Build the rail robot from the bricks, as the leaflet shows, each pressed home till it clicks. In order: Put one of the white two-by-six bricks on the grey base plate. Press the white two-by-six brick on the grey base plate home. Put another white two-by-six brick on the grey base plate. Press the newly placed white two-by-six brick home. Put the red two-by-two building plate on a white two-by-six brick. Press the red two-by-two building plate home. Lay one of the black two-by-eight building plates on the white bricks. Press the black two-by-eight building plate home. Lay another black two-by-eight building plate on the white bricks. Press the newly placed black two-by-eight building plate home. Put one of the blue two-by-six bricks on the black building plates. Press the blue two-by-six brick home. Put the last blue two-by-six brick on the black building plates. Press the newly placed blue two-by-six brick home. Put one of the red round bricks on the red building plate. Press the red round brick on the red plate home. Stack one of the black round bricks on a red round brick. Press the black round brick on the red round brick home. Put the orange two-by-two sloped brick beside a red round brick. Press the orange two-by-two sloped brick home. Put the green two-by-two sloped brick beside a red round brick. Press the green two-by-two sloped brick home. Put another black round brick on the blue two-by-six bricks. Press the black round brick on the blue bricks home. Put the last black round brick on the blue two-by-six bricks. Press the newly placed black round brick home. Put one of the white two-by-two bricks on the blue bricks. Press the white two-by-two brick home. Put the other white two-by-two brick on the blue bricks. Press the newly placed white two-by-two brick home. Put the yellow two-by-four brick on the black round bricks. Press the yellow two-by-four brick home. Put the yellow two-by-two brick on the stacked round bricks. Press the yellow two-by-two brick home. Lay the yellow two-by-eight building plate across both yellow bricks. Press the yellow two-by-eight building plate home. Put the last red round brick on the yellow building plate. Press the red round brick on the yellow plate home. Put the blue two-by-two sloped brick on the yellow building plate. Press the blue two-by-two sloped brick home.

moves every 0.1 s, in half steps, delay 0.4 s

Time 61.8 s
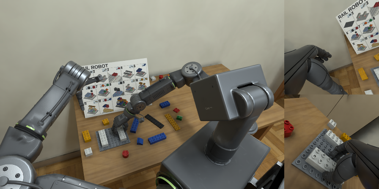C540 R479689399500600499406500466026t512519604i520557606m505558605r491536547l482535543e565610424 L441616379500600500565500424080t513510603i518411604m503410605r489410602l476412586e440588288

R503502501
hold
R500504500
R500508500
R501510502
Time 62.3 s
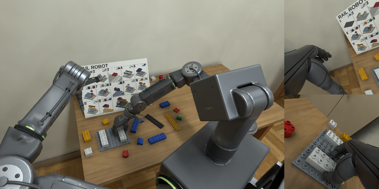C540 R480689399500600499406500466026t512519604i520557606m505558605r491536547l482535543e565610424 L441616379500600500565500424080t513510603i518411604m503410605r489410602l476412586e440588288

hold
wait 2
R502504499t501514497i499492498m500494498
R502502499t500501500i500500501m500500501
Rt500499500i500501500m500501500
Rt500499500i500502500m500502500
